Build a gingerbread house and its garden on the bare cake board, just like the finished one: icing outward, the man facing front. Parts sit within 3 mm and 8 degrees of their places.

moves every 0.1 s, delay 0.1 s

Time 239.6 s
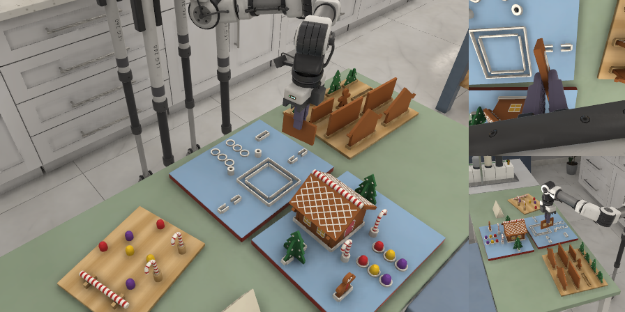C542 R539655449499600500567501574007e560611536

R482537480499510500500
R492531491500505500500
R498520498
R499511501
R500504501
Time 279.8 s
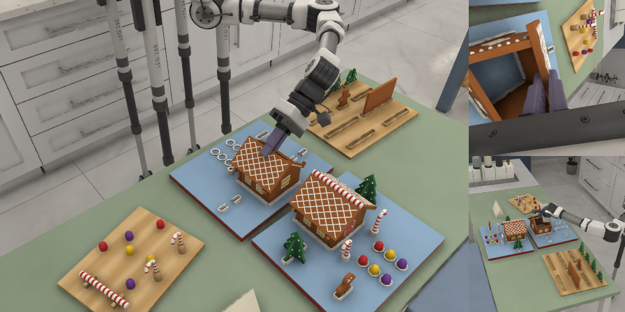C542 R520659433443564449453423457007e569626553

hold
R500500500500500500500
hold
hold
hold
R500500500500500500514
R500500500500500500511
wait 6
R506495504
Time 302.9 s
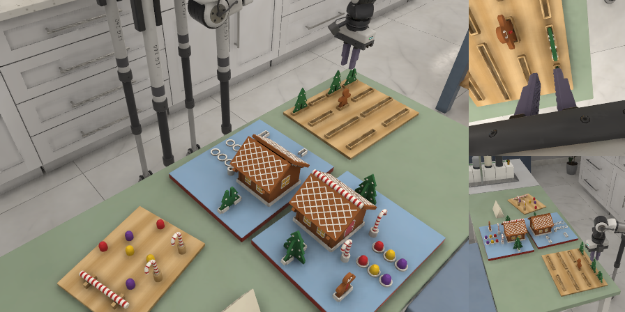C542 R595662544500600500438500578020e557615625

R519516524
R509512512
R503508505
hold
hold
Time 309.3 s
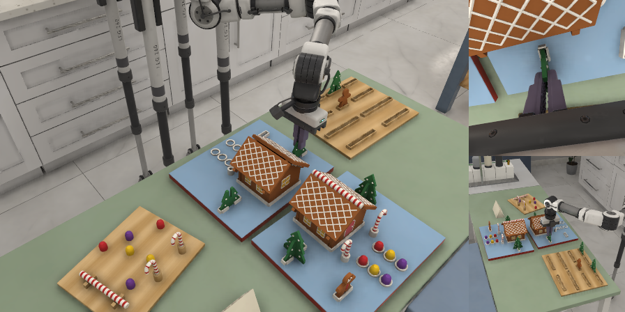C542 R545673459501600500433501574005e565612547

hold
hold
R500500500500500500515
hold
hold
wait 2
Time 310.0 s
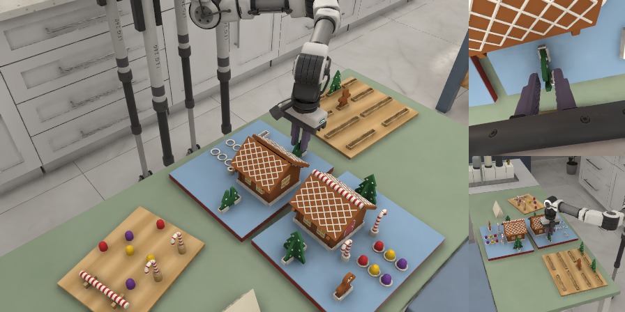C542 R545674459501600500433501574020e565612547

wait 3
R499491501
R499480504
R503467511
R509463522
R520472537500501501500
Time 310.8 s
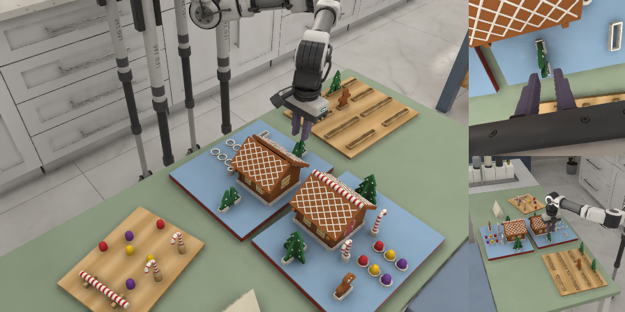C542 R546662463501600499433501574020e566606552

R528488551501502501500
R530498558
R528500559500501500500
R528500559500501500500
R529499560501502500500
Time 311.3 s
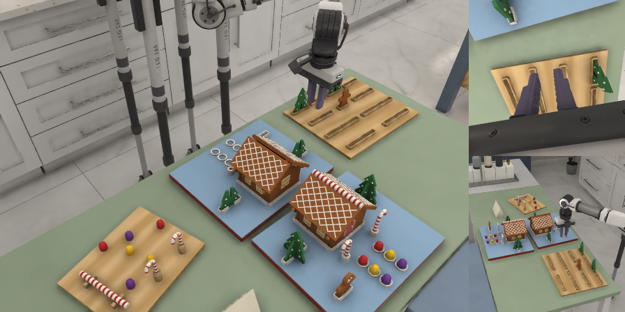C542 R560659491500600499435501576020e569606581

R530499559501502500500
R530499558
R530500558501501500500
R528500558501502500500
R527498557
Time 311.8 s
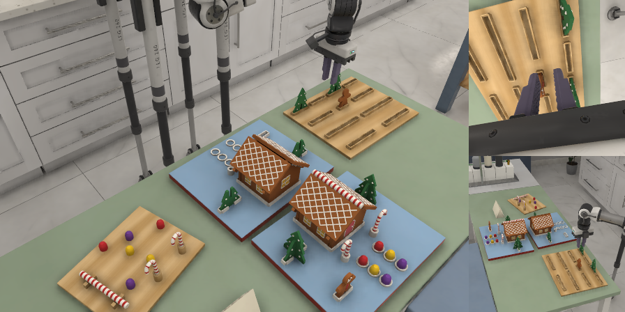C542 R575659521501600500437501578020e563608610

R525498554
R520501543500501501500
R514505529
R508507514
R503507504
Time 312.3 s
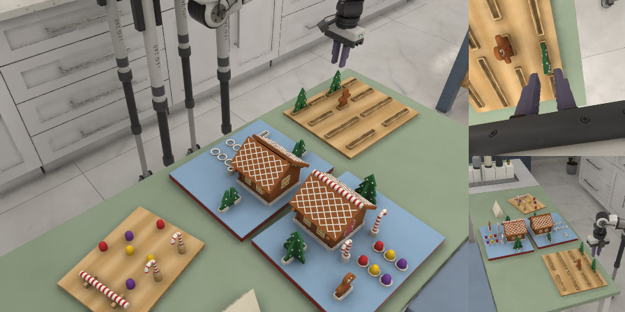C542 R584659540500600499438500579020e556611624

hold
hold
hold
R501505498501500499500
R502511496
R502516496
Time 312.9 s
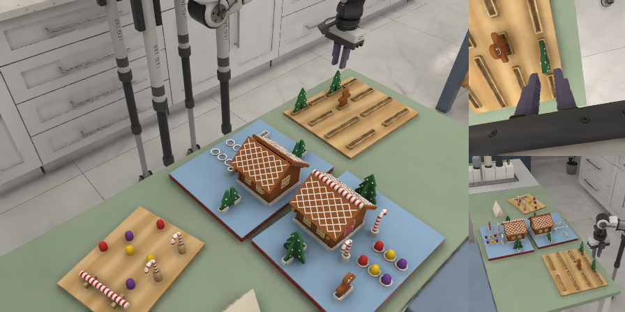C542 R584662539500600501438500579020e557613624

R502518498
R501515499
R500510500
R500505500
hold
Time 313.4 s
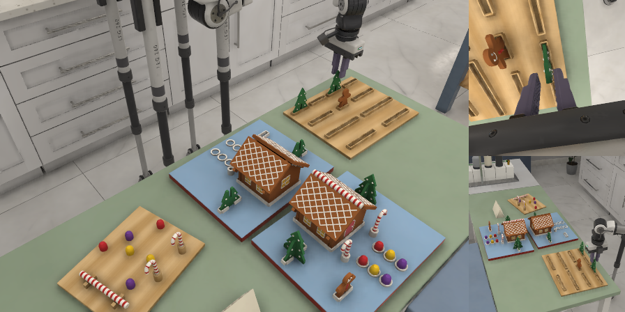C542 R585669539501600501438500579020e557616624

hold
hold
R500500500500500500480
hold
hold
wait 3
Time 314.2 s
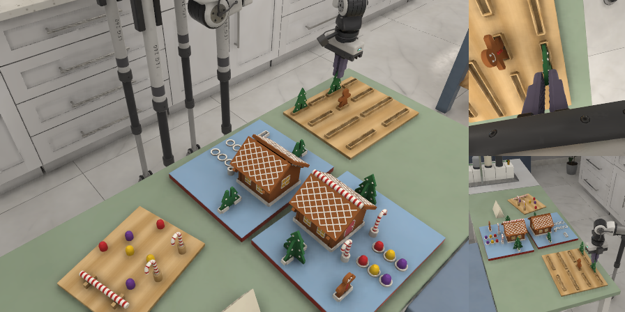C542 R585669539501600501438500579005e557616624

hold
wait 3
R500489499
R499478495499503500500
R491472478499512500500
R481475459500522500500
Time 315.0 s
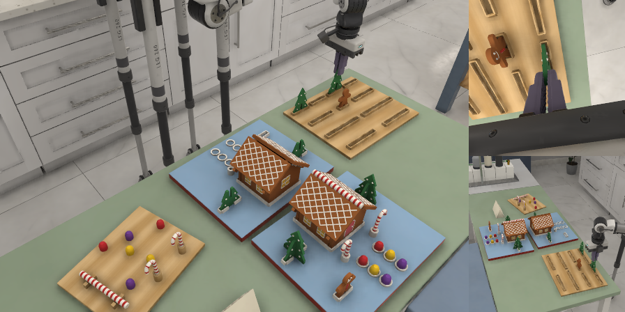C542 R585664537501600500441500580005e558613622

R473479445500529500500
R470483441500532500500
R470486438499533500500
R470487436500533500500
R469489437500533500500
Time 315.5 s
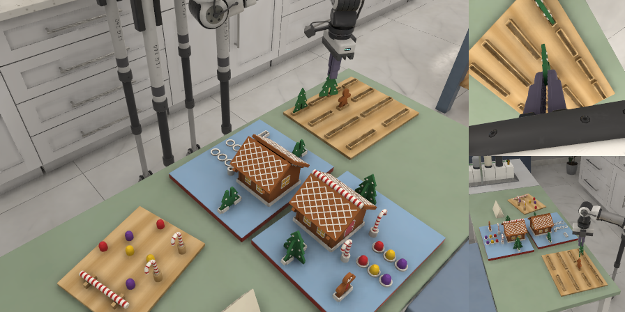C542 R571654509500600500489500599005e568609595

R468490439499533500500
R468491440499533500500
R468492441499533500500
R466494440499533500500
R466496440499531500500
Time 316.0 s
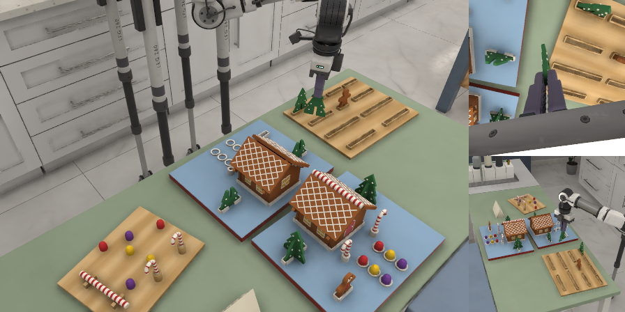C542 R556650481500600500541500591005e569608569

R472498449499526500500
R481501463499519499500
R492504481499511499500
R498505493
R501504500
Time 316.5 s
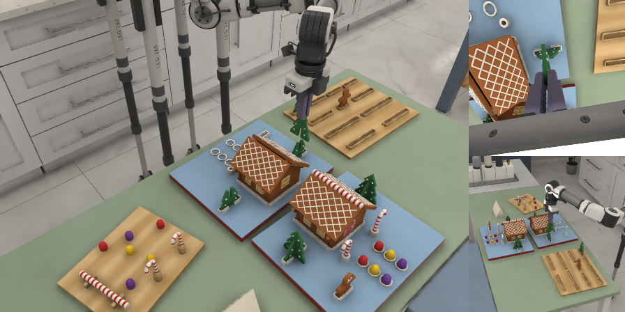C542 R544649459500600499574500567005e564609545

hold
hold
R500500500
hold
R501503500
R502506501501499500500
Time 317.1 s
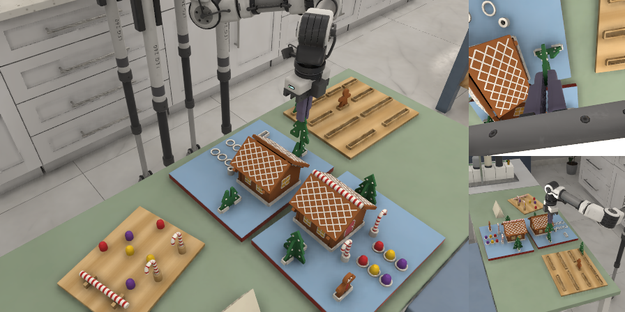C542 R545650459500600499574501567005e564609546

R503507502
R502506501
R501506501
R500506501
R499506501
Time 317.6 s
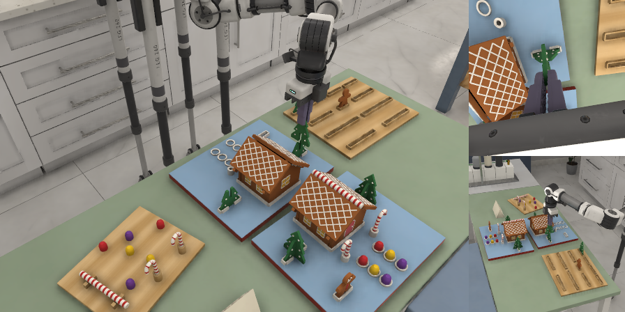C542 R545654459500600500573500568005e565611546

R499506500
R500506499
R500506499
R500505500
R500505500
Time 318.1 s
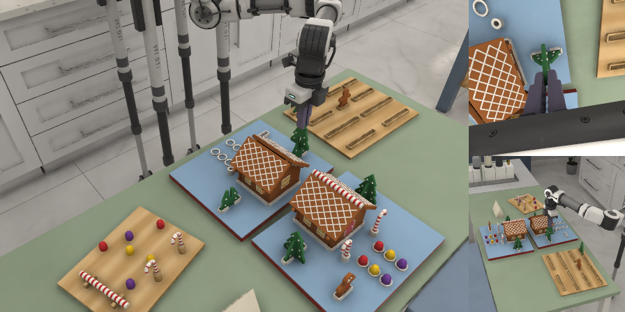C542 R545657459500600500573500568005e565612546

R501505500
R501505500
R500505500
R500506500
R500507500
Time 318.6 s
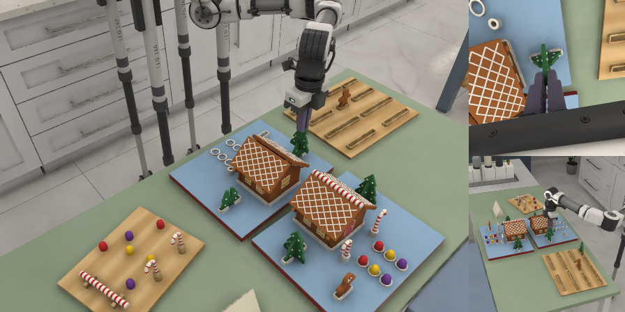C542 R545660459500600500573500568005e565613546

R500507501
R500507501
R500509500
R500501499
R500501500
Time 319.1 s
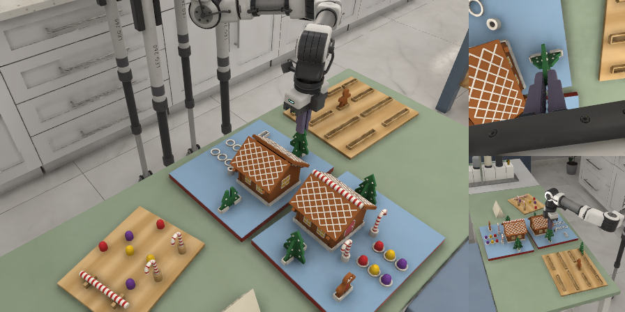C542 R545660459501600499573500568005e566614546

hold
R500501501
hold
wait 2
R500502499
R499503499501501500500
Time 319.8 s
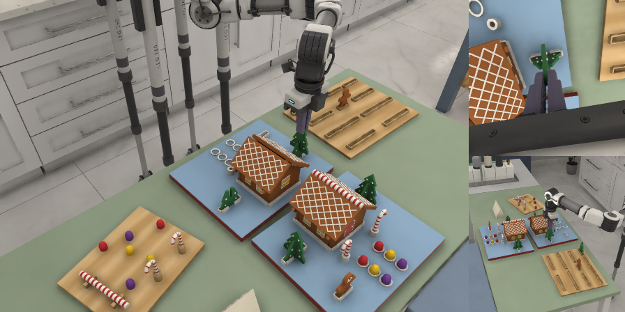C542 R545660459500600499573500568005e566614547

R499505499
R499507499
R500507500
R499505501
R499505501
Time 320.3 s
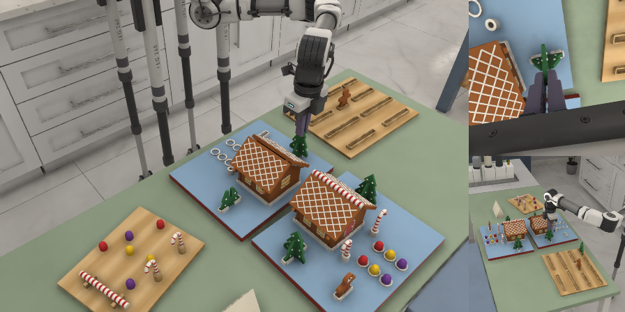C542 R545662459500600500574500567005e566615546

R499505500
R500505500
R501505500
R501506500
R500506499
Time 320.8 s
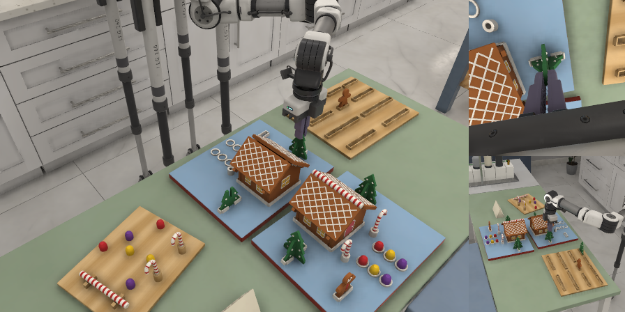C542 R545665459500600500574500567005e566616546

R500505499
R500505499
R500504500
hold
hold
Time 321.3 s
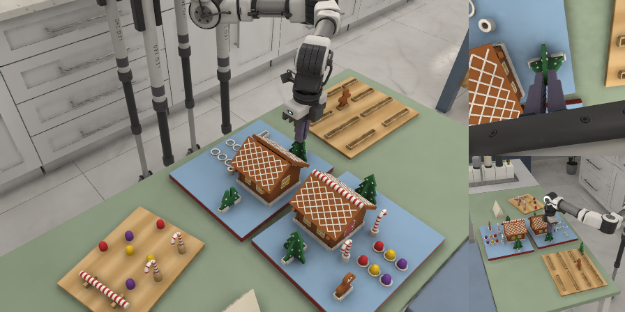C542 R545667459501600500574500567005e566617546

hold
R500501500500500501515
hold
hold
hold
hold
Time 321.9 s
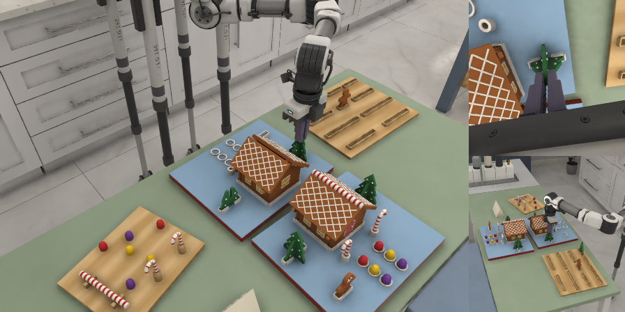C542 R545667459500600500574500567017e566617546

hold
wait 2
R500490500
R500478501
R502461505500497500500
R508454512500492500500
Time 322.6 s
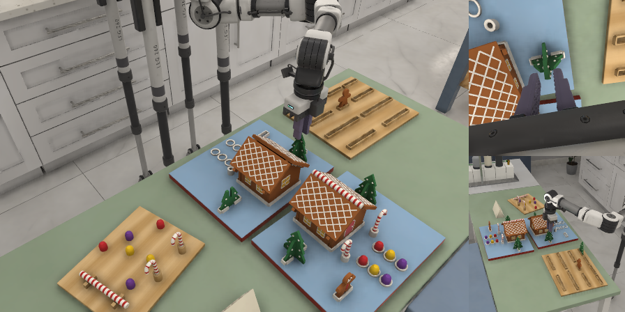C542 R545659460500600500573500568020e566613547

R521469528500481500500
R533492543500469500500
R537507552500463500500
R536509553500461500500
R536510553500462500500
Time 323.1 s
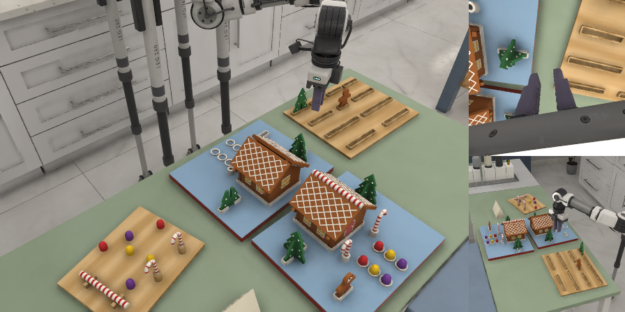C542 R560653480500600499530501595020e570609569

R538511553500462500500
R539512553500462501500
R538512552500462501500
R538512551501462500500
R536512547501464500500
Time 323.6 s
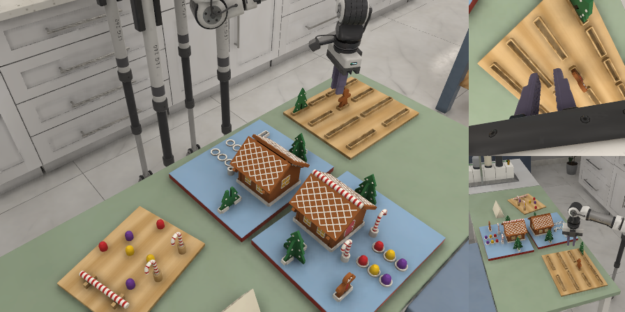C542 R579659507500600499464501593020e568611596

R528513537500472500500
R519514526500482500500
R509512514500491500500
R503508505
R500504500
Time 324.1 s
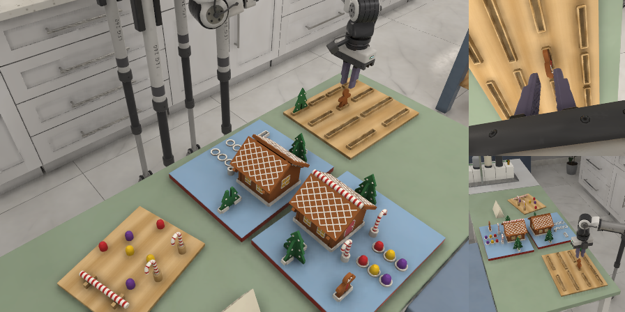C542 R588665518500600499438501578020e565613606

hold
hold
hold
R500505501501500500500
R501512502
R501517502501500500500
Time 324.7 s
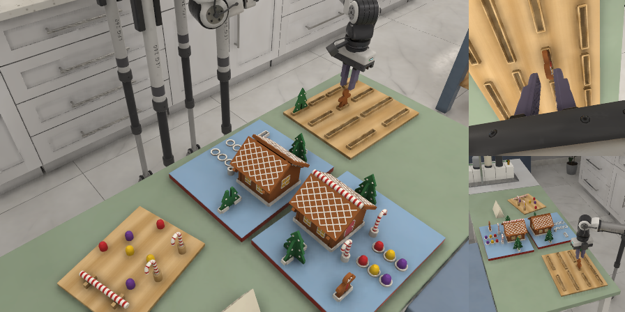C542 R588668519500600500438500579020e566614606

R501518502
R500514501
R500510500
hold
R500501500
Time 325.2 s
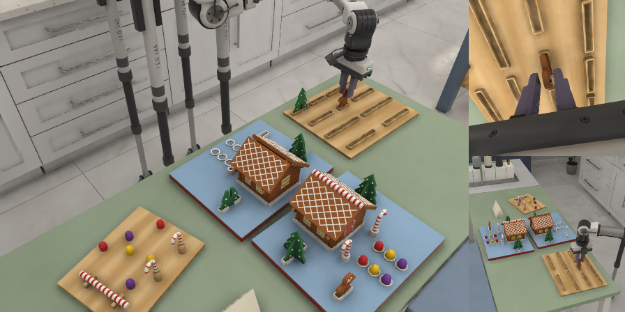C542 R588674519500600500438500579020e566617606

hold
hold
R500500500500500500480
hold
hold
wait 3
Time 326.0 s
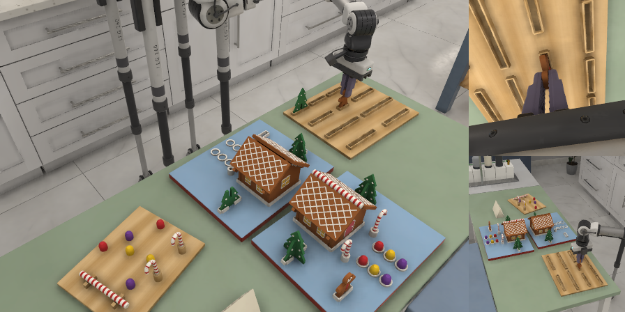C542 R588674519500600500438500579007e566617606

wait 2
R498490499
R493480497
R476478488
R458484478500499500500
R447490469500498500500
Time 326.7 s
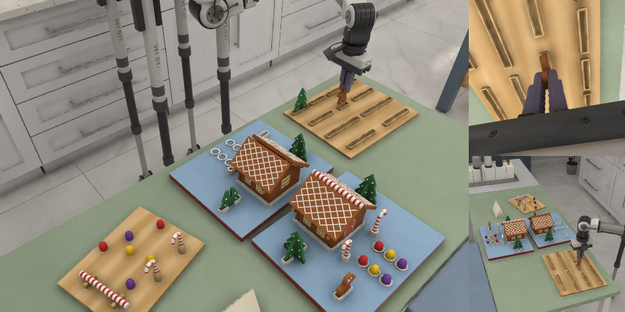C542 R582667516500600500438500578007e566612604

R444494465
R443497465500498500500
R441499467500498500500
R439500468500498501500
R439500467500498501500
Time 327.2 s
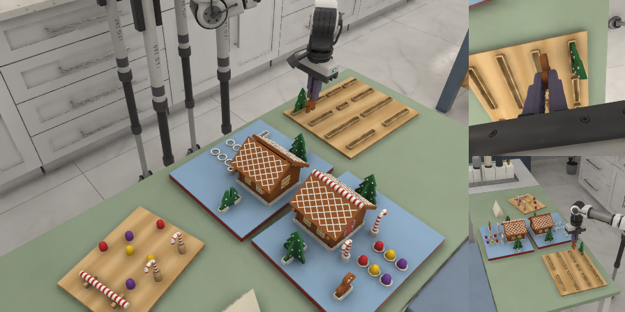C542 R553665499501600501435500576007e569607585

R441500465499498501500
R444500466499498500500
R454503472
R465506480
R481508489
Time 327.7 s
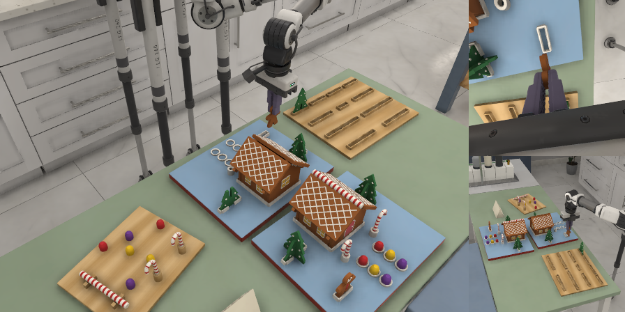C542 R525666483501600500433500574007e567604562

R493507496
R500504499
hold
hold
hold
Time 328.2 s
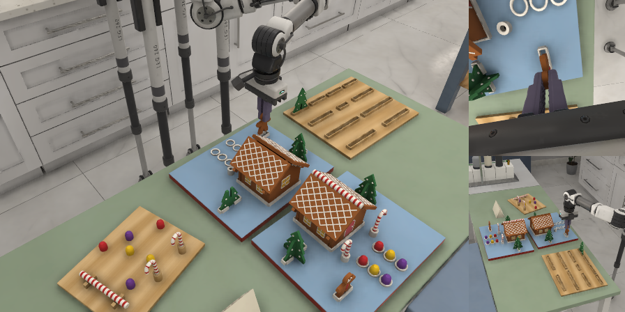C542 R522668481501600500433500574007e567604560

R500501499500499500500
R499502496
R499504495
R500505497
R500506499
R500506500
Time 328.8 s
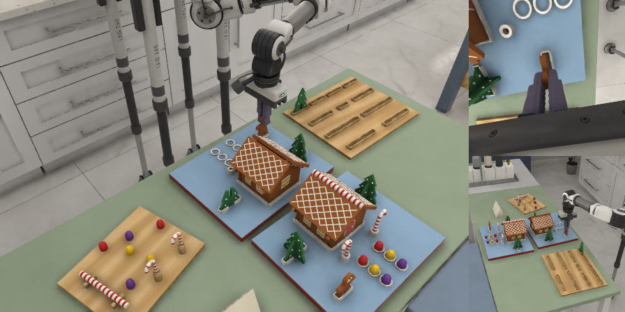C542 R522670480500600500432500574007e567605558

R500506500500500500500
R500508500
R500500499
R500500499
hold
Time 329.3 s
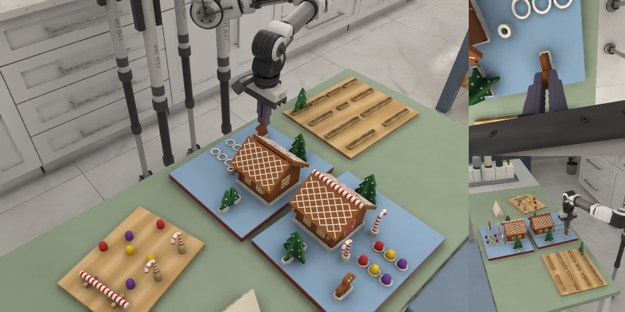C542 R522670480500600501432500574007e567605558

R500501500
hold
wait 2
R500501501
hold
R500503501
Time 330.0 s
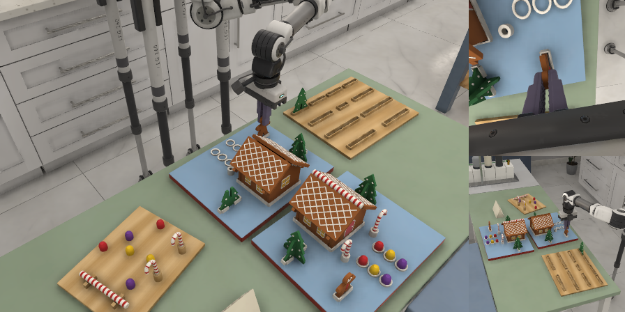C542 R522670480501600500432500574007e567605558

R500504500
R500504500
R500504501
hold
hold
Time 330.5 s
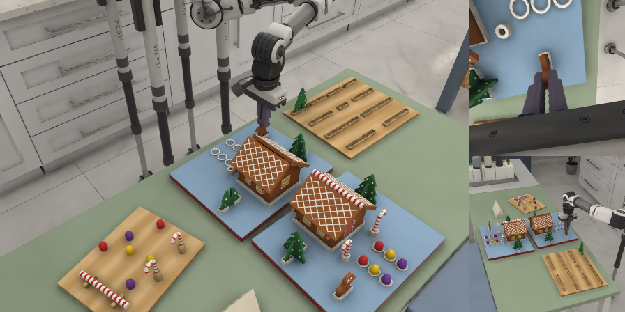C542 R522672481501600500432500574007e567606559

hold
R500501500501500500515
hold
hold
hold
hold
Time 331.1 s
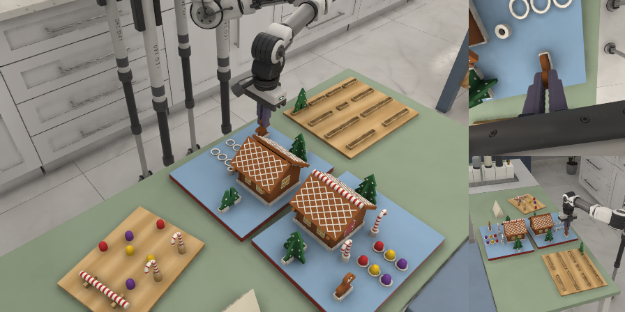C542 R522672481501600501432500574021e567606558

hold
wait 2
R501491499
R502481500
R508470507
R515466517500501501500
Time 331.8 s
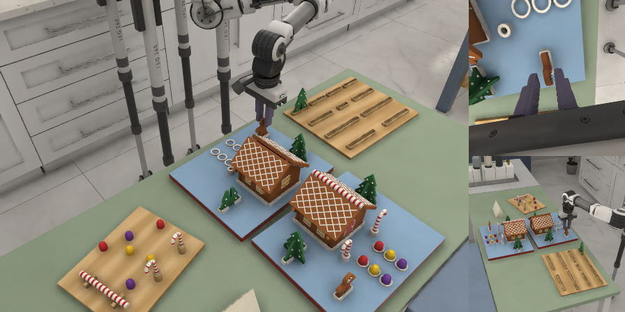C542 R523667481501600501432500574022e567603560

R527472530500502501500
R536484539500503500500
R541494544500503500500
R541498545500503500500
R539501543500503500500
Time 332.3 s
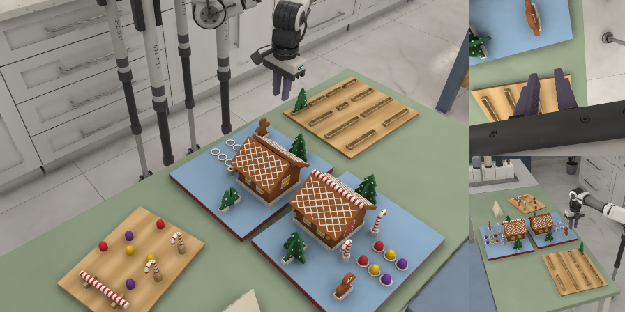C542 R536657496500600500435500576022e568602580

R534502539
R526504530501502500500
R518506520
R510507509
R504506502
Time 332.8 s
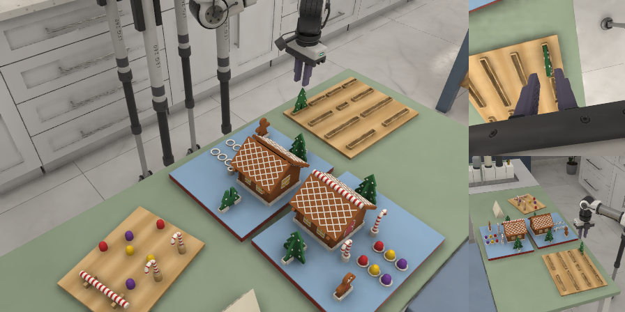C542 R552659513500600500438500579022e566608603

R500504500
hold
hold
hold
R501506500
R502512501500500499500
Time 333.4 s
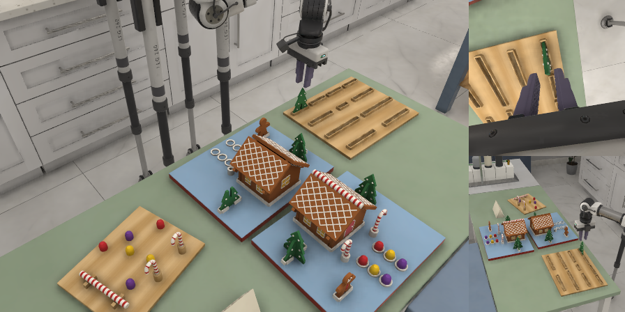C542 R553661514500600500438500579022e566609603

R501517501
R501518500
R500515500
R501510500
hold
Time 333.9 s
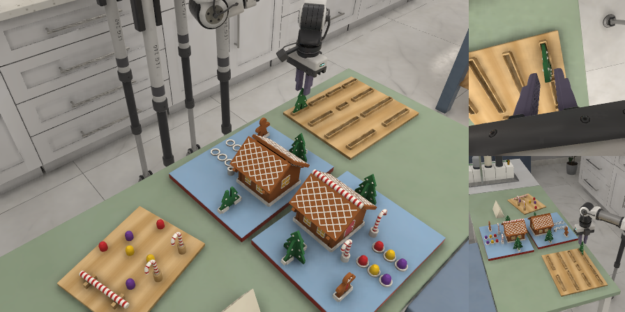C542 R553668514501600501438500579022e566612603

hold
R500500500
hold
R500500500500500500478
hold
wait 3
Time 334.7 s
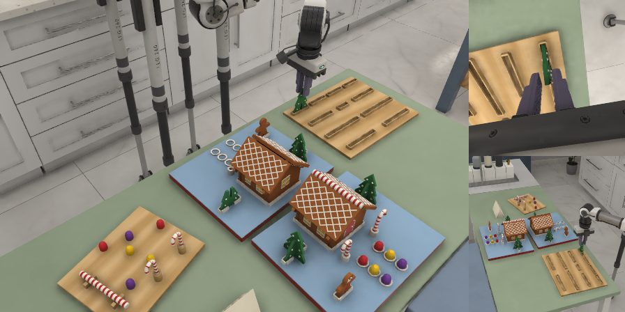C542 R553669514501600500438500579006e566612603

hold
hold
hold
R500490500
R499478498
R494464489500504500500
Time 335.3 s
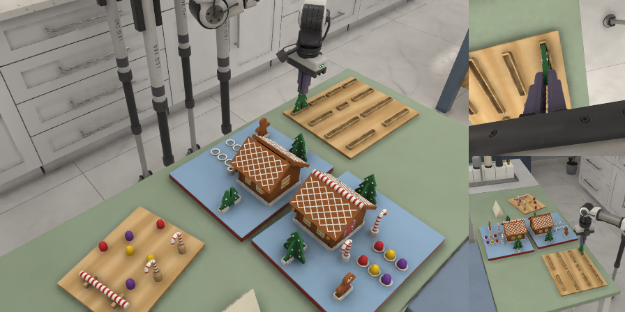C542 R553665514501600500438500579005e566610603

R487456477500510500500
R479457463500517500500
R473464452500521500500
R469473444500524500500
R466480441500525500500
